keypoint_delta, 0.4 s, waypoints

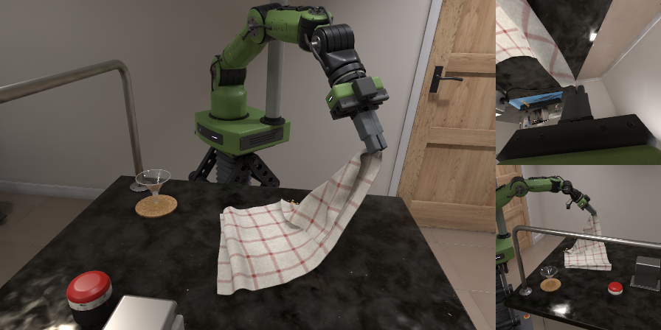R 234 215 549, 30 72 -63, 95 -16 27, 2. Camera 1340, 1 42 91, 100 -1 0

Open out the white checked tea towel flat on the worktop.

R548502519525488496515488496
